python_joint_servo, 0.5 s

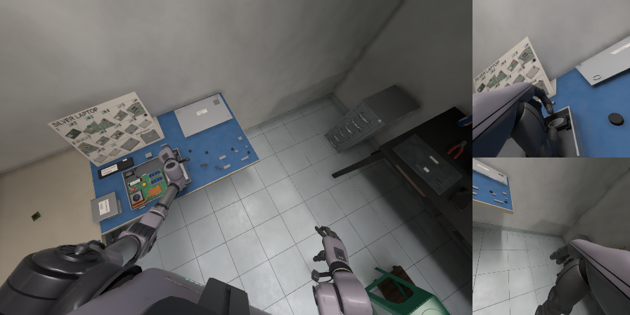R joints -52 27 136 1 -46 27, 230 -330 976, 0 0 -100, 100 0 0, 96, tips 15 -12 123, 26 105 124, 5 106 125, -16 106 122, -40 102 103. L joints -4 14 63 -56 -39 105, 431 495 832, 25 24 -94, -48 -81 -33, 13, tips 15 -27 108, 23 -66 110, 5 -44 74, -11 -40 66, -27 -38 59. Torso joints 622. Base. Head 19 69. Camera 213 18 1709, 34 12 -93, 32 -95 0
right.servo_j([-0.910, 0.479, 2.368, 0.011, -0.810, 0.469])
right.gripper.move(0.096)
right.move_thumb(0.015, -0.012, 0.123)
right.move_index(0.026, 0.105, 0.124)
right.move_middle(0.005, 0.106, 0.125)
right.move_ring(-0.016, 0.106, 0.122)
right.move_little(-0.040, 0.102, 0.103)
left.servo_j([-0.078, 0.252, 1.100, -0.980, -0.687, 1.828])
left.gripper.move(0.013)
left.move_thumb(0.015, -0.027, 0.108)
left.move_index(0.023, -0.066, 0.110)
left.move_middle(0.005, -0.044, 0.074)
left.move_ring(-0.011, -0.040, 0.066)
left.move_little(-0.027, -0.038, 0.059)
torso.move(0.622)
base.move(0.000, 0.000, 0.000)
head.move(0.328, 1.200)

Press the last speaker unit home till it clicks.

right.servo_j([-0.911, 0.479, 2.368, 0.010, -0.809, 0.470])
left.servo_j([0.010, 0.281, 1.098, -0.629, -0.750, 1.492])
left.move_thumb(0.015, -0.026, 0.108)
left.move_index(0.022, -0.066, 0.110)
left.move_ring(-0.012, -0.041, 0.066)
